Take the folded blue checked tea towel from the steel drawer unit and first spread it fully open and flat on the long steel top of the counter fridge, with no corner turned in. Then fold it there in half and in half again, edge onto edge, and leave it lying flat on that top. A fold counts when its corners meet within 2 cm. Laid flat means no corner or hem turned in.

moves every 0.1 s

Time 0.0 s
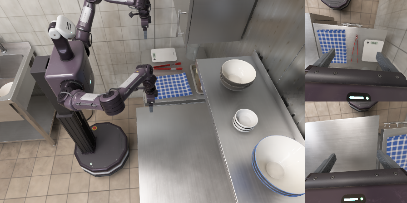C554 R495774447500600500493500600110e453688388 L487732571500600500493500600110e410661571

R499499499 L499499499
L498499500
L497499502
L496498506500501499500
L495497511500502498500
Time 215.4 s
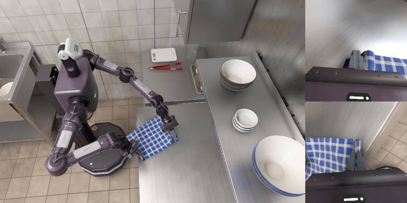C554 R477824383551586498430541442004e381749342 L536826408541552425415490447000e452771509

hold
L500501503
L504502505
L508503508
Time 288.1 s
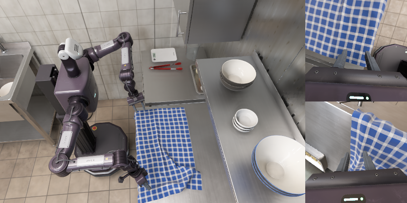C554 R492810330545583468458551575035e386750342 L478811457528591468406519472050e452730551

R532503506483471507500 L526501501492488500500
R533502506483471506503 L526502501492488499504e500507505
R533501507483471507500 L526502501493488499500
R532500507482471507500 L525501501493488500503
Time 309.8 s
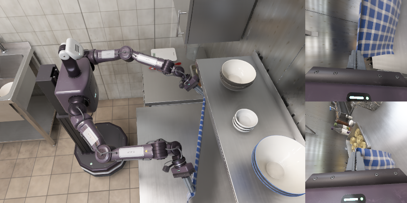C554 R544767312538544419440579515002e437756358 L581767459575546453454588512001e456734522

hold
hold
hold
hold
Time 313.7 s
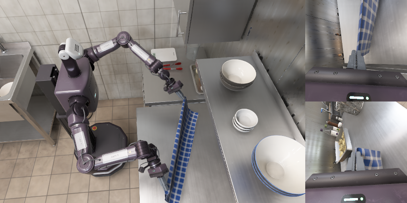C554 R514791320540545420439578514002e414762346 L550791468561566456433573516001e452725546

R473524506502500503500 L475525509503500508500
R472526506503500503500 L474527510503499509500
R472527507503499504500 L475528510503499509500
R473527507504498506500 L475529510503500509500
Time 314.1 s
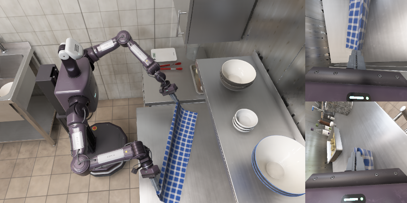C554 R502803323539550422436575516002e407758344 L539803470552575459425563519001e451726550

R473528506505497507500 L475529510503500509500
R473529506507497508500 L475530509503499509500
R473530506508496510500 L475531509503499509500
R474530506509495511500 L476531509503499509500
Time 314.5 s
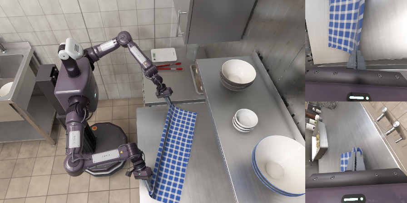C554 R492816326536562430426565519002e401751342 L529816473542582461417552521001e452729552

R476528506509494510500 L477530509503500508500
R484517504 L486518507502500505500
R493505502502499502500 L495506504
hold
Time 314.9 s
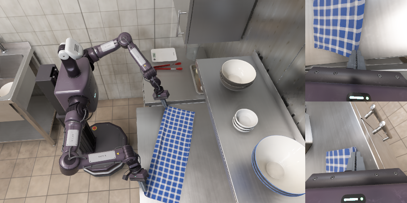C554 R485824327534570437420557520002e398745342 L523824475536586463414545522001e452731552

hold
hold
R498499500500500500510 L499500503500500500510
R497499500500500500506 L499500503500500500507
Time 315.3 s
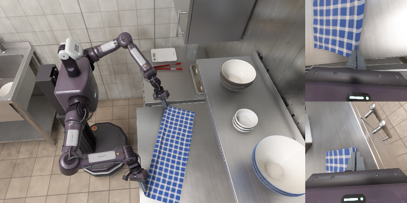C554 R485824327534570438420557521002e397745342 L523824475535586463414545522001e452731552

hold
L499500502501499501500
hold
hold
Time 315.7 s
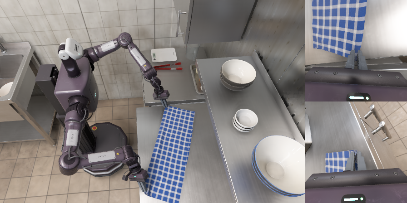C554 R485824327534571438420556521006e397745342 L523824475535586464413544521007e452731552

R499499501500500500507 L499499501500500500506
hold
hold
hold
hold
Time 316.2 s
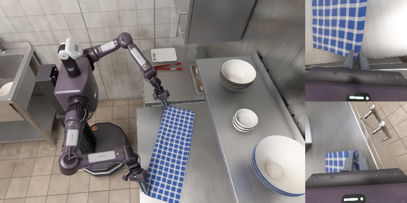C554 R485824327533571438420556521013e397745342 L523824475535586464413544521013e452731552

hold
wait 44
R499498501499500500506 L499499501500500499506
hold
R499499501500500500500
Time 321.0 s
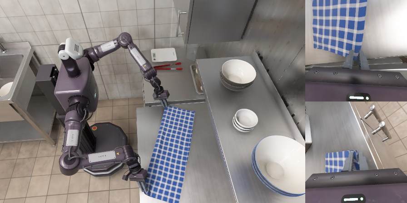C554 R485824327533570437420556520013e398745342 L523824475536586464413545522015e452731552

R499499501
hold
hold
R499498501500500500506 L498500501500500500506
hold
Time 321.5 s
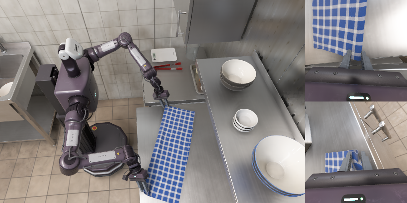C554 R485824327533571437420556520025e398745342 L523824475536586464413545522025e452731552

R499496501 L499496501
R499481501 L499481501
R500465503500499501500 L499466498499500500503
R506465510502495505500 L497464490497498498500
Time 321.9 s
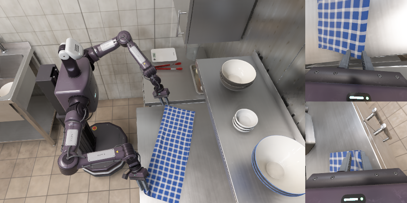C554 R486816328533571438419555520025e397744342 L523817475536586463413545521028e451727553

R512474516504492508503 L495474484495497496500
R510487511503494505500 L497487488
R504496504501498502500 L500496496
hold
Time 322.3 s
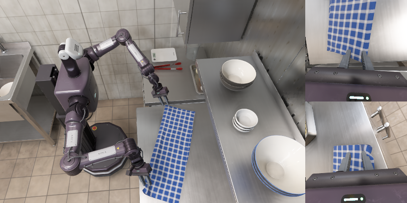C554 R490809332532576443414548515028e400748342 L522810470539583461414549517028e450725553

L498499501
hold
hold
hold
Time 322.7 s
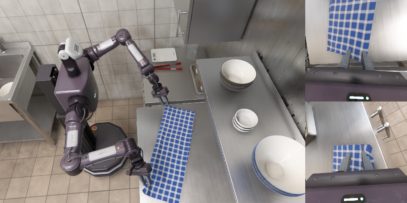C554 R489809332532576443414548515028e400748342 L522810470539583461414549517028e450725553

Re501501500
Re501501500
Re501502500
Re501503500
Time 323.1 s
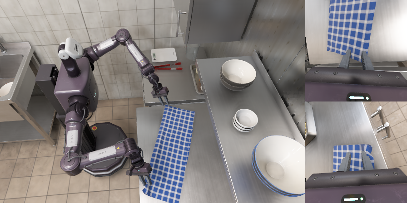C554 R490809332533576443414548515028e400748342 L522810470539583461414549517028e450725553

Re501502500
Re502503500
Re502503500
R505499507501496502503 L498499493497498499503
R518500519504488508500 L495500477492494496500
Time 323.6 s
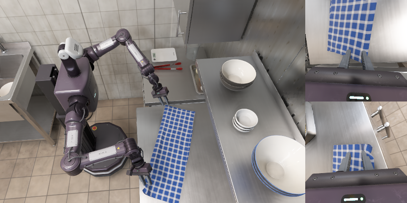C554 R491809333533577445413547513028e401749342 L522810468540582460414549515028e450726553

R528501530507481514504 L492501466488492494505
R534502537507476516500 L491502460485490495500
R538502542506472515507e545492512 L491501457483487496500
R543501546505467515500e549496516 L489502457482486498500
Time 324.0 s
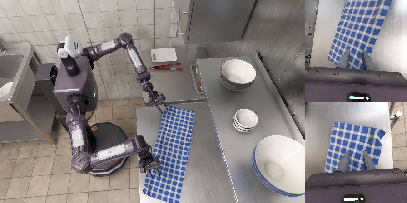C554 R501811344531586459405531494035e413751345 L519811453551571452417556494033e454733550

R545497547503464514500e550494521 L490499457481485499505e508525479
R540497543501467511500 L491500457480483501500
R535501539501470508504 L490500457480481502503
R534502538500470506500 L490501457480480504500
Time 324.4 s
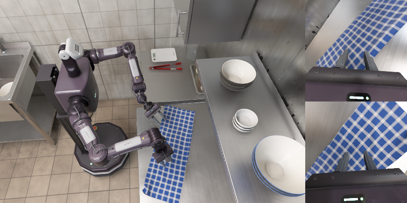C554 R520812363528593479415514448039e433749354 L515811434564556448423548458041e457745539

R534502538498470504500 L490501457480479506500
R535501539496470503500 L490501457481477509500
R535501539495470502505 L491501457482476510505
R534501539494470500500 L491502458483476511500
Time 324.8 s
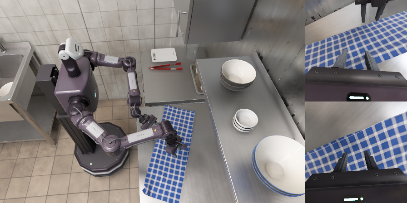C554 R538813382529595489452505412044e447748367 L511812411576550458444518419046e457761519

R531501534493473499500 L491502462486477512500
R518499521496484499500 L493501478492486508500
L496500494497495502500
hold
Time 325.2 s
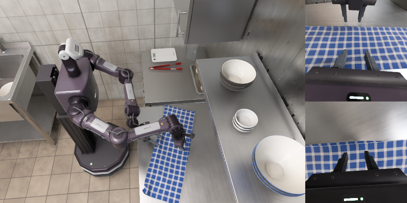C554 R547814391532594492476500403044e454747376 L509813400578554468462500407046e451769504

hold
hold
L499499501
hold
R498499501
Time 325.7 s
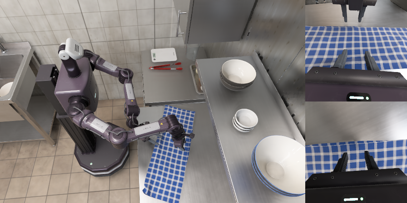C554 R547814391533594492476500403044e454747375 L509813400578553468462500407046e451769504

hold
R499499500 L499498501
L500498501
R499499500 L500498501
hold
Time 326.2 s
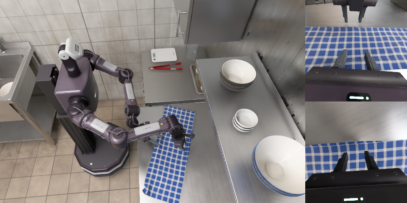C554 R547814391533594492476500403044e454748376 L509813400578553468462500407046e451769504

R499499501
hold
hold
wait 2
R497511501500502500500 L497511504
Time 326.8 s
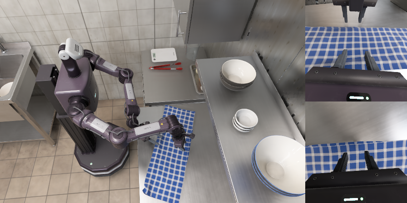C554 R547814391533594492475500403044e454748376 L509813400578553468462500407046e451769504

R496522502500504500500 L496523507499499499500
R497524502 L496524508499498500500
R498519502500502500500 L496519506500497500500
R498514501 L497514504
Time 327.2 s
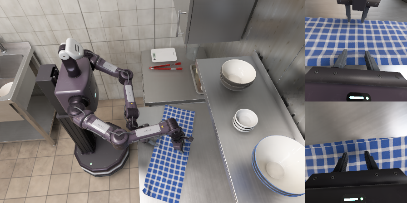C554 R546825391532594490471500404044e454752376 L508823403579553470465500406046e451772505

R497511501 L498510502
R498510501 L499508502
R499509501 L499507501
L499504501
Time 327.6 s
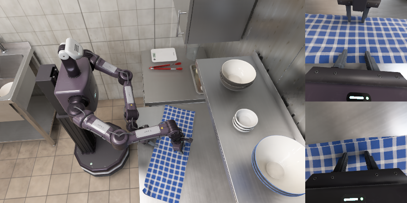C554 R546828391532594490471500404044e454754376 L508826403580552470465500406046e450772504

hold
hold
R498505500
L499503500501500501495
hold
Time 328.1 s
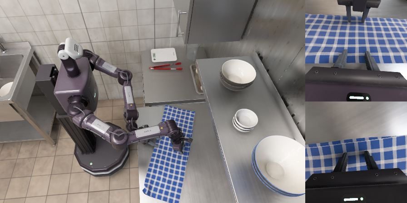C554 R546828391533594490471500404044e454754376 L508826403580552471466500406046e450773504

hold
hold
L499503501
hold
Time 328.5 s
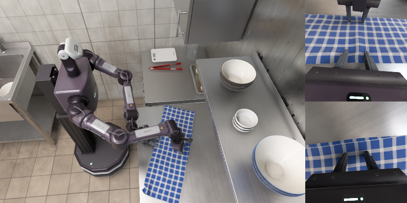C554 R546828391533594490471500404044e454754376 L508826403580552471466500406041e450773504

R498505501500500500495 L500503501501500501495
hold
hold
R498506500500500501500
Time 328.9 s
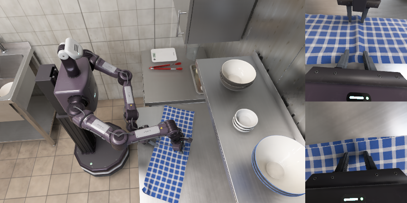C554 R546828391533594490471500404039e454754376 L508826403580553471466500406036e450773503

hold
hold
R499506500500500501495 L499503501500501501495
hold
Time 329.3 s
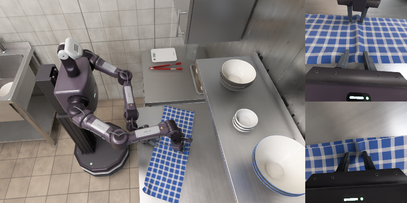C554 R546828391533594490471500404035e454754376 L508826403580552470465500406036e450773504

hold
hold
hold
hold
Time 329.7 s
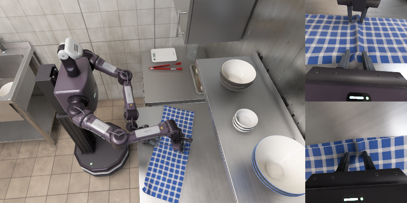C554 R546828391533594490471500404035e454754376 L508826403580552470465500406031e450773504

R498505500500500500495 L499503501501500501495
hold
hold
hold
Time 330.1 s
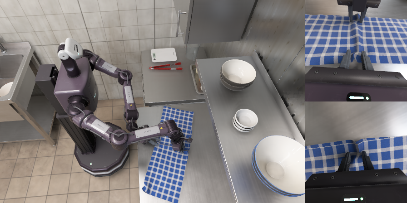C554 R546828391533594490471500404030e454754376 L508826403580553471465500406027e450773504

hold
hold
R498506501500500501496 L499503501500500501495
hold
hold
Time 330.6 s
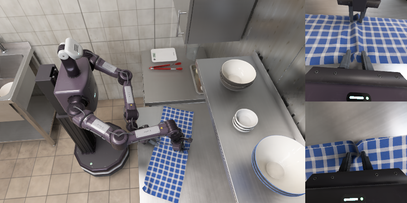C554 R546828391533594490471500404026e454754376 L508826403580552470466500406027e450773504

hold
hold
hold
R499506500500500501495 L499503501501500501495
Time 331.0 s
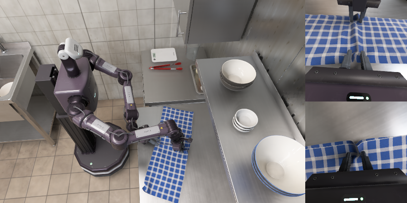C554 R546828391533594490471500404026e454754376 L508826403580552471466500406018e450773504

hold
hold
hold
hold
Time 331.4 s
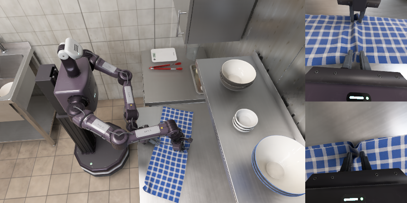C554 R546828391532594490471500404022e454754376 L508826403580553471466500406018e450773504

hold
R498505500500500500495 L499503501500500501494
hold
hold
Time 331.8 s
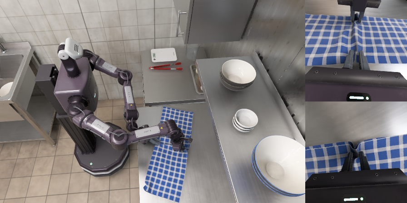C554 R546828391533594490471500404017e454754376 L508826403580553471466499406012e450773504

hold
R498506500499500501495 L499503501501501501494
L499503501501501501494
L499503500501500501495
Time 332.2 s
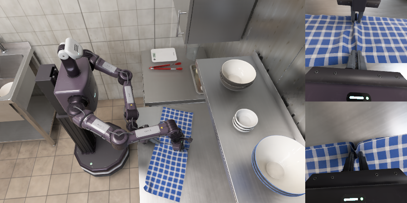C554 R546828391533594489471499404013e454754376 L508826403580553470465500406004e450773504

hold
hold
R499506500500500501494
R499506500500500501494
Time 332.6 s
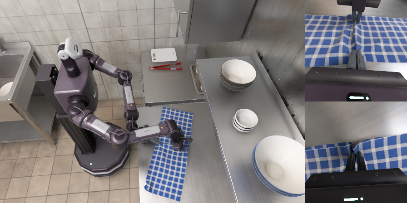C554 R546828391532594490471500404005e454754377 L508826403580553471466500406002e450773503

hold
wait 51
R498504499
R498502499 L499502501
R499502500500500500500
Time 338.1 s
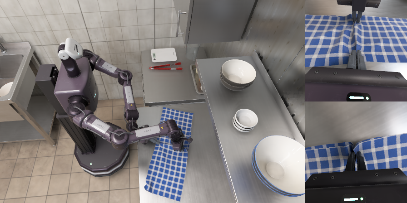C554 R546828391532594490471500404005e454754376 L508826403580553471466500406002e450773504

hold
L498501501
hold
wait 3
R499499501
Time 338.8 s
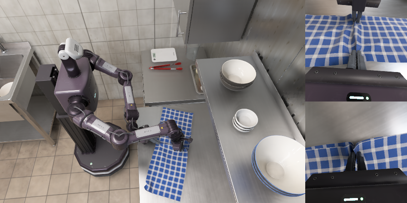C554 R546828391532594490471500404005e454754376 L508826403580553471466500406002e450773504

hold
R499500501500500500495
hold
R499499501
L499502501500500500500
hold
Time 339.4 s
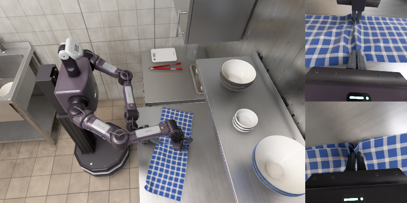C554 R546828392532594490471500404004e454754376 L508826403580553471466500406002e450773504

hold
hold
R499499500500500500508
hold
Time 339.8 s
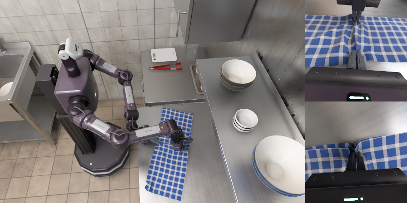C554 R546828392532594490471500404002e454754376 L508826403580553471466500406002e450773504

hold
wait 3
R498500501500500500495
R498500501500500500495
R499499501500500500495
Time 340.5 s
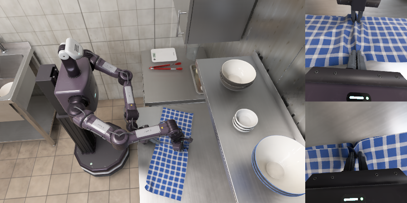C554 R546828392532594490471500404011e454754376 L508826403580553471466500406002e450773504

hold
hold
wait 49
R500500501
hold
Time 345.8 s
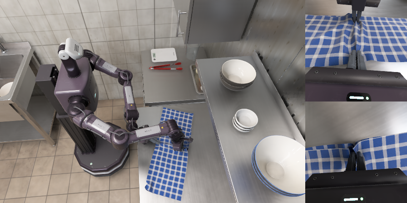C554 R546828392532594490471500404003e454754377 L508826403580553471466500406002e450773504

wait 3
R499501500
R499502499
hold
hold
R498501500499500500500
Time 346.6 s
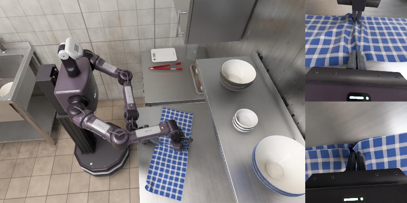C554 R547828391532594490471500404003e454754377 L508826403580553471466500406002e450773504

hold
hold
hold
R499490500501500499500 L498490501500501501500
R500478499503500498500 L499479501
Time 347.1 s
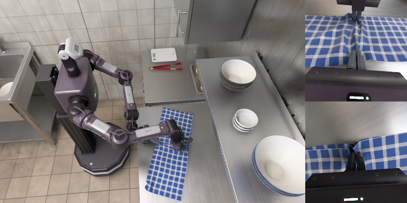C554 R546827391532594490471500404003e454753376 L508825403579553470465500406002e450772504

R500471500504500498500 L499473501
R498473501503500499500 L498474501
R498483501 L498483501501500500500
R499494501
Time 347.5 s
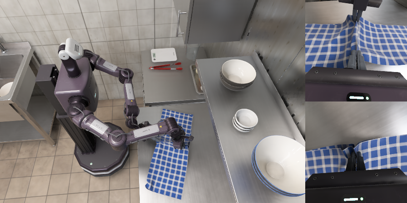C554 R547816391534594494471505405003e452750374 L508815403579554471465500406002e451771505

hold
hold
hold
hold
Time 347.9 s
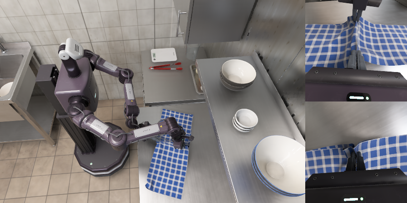C554 R547816391534594494471505405003e453750374 L508815403579554471465500406002e451770505

L498499501
L498499501
hold
R498499501
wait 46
R502482503505501498500 L502482506496501501500
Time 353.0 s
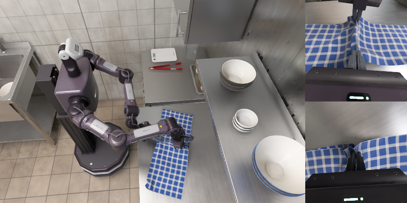C554 R547816391534594494471505405003e452750374 L508815403579554471465500406002e451771505

R505465506509503496500 L506466511494502501500
R506458508510504495500 L508459514494503501500
R506458509511504495500 L508458514495504501500
R507457508513506495500 L509457515497506501500
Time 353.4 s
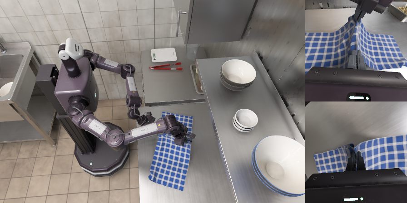C554 R550800394540591507467521408003e451745372 L511799408577552463461492408002e455767515

R508456507513507494500 L511456516499506500500
R507456508513507494500 L511456517501506500500
R507456509513506494500 L511456518501507499500
R508457510512506493500 L512456519502508498500
